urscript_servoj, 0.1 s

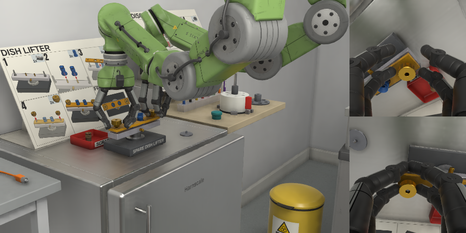R joints -12 -7 50 69 119 148 39, 490 -115 89, 0 0 -100, -4 100 0, 0, tips 18 -4 146, 18 7 146, -18 18 146, -18 -18 146. L joints -20 5 40 68 120 148 5, 510 42 94, 0 0 -100, 71 70 0, 32, tips 18 24 147, 18 -24 146, -18 -25 147, -18 24 147. Torso joints 786. Base. Camera -214 927 422, 51 -82 -27, -85 -53 1
servoj([-0.2031, -0.1191, 0.8755, 1.2112, 2.0824, 2.5896, 0.6743]) # right
rq_move(255) # right
set_thumb([0.018, -0.004, 0.146]) # right
set_index([0.018, 0.007, 0.146]) # right
set_middle([-0.018, 0.018, 0.146]) # right
set_ring([-0.018, -0.018, 0.146]) # right
servoj([-0.3499, 0.0860, 0.7005, 1.1848, 2.0883, 2.5822, 0.0805]) # left
rq_move(190) # left
set_thumb([0.018, 0.024, 0.147]) # left
set_index([0.018, -0.024, 0.146]) # left
set_middle([-0.018, -0.025, 0.147]) # left
set_ring([-0.018, 0.024, 0.147]) # left
set_torso([0.786])
set_base([0.000, 0.000, 0.0000])

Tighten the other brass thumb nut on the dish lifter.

servoj([-0.2035, -0.1194, 0.8759, 1.2122, 2.0818, 2.5902, 0.6763]) # right
rq_move(254) # right
set_thumb([0.018, 0.005, 0.141]) # right
set_index([0.018, -0.007, 0.139]) # right
set_middle([-0.018, 0.005, 0.141]) # right
set_ring([-0.018, -0.004, 0.141]) # right
servoj([-0.3689, 0.1201, 0.6133, 1.2620, 2.0324, 2.6483, 0.5327]) # left
set_thumb([0.018, 0.024, 0.146]) # left
set_middle([-0.018, -0.025, 0.146]) # left
set_base([0.000, 0.000, -0.0001])
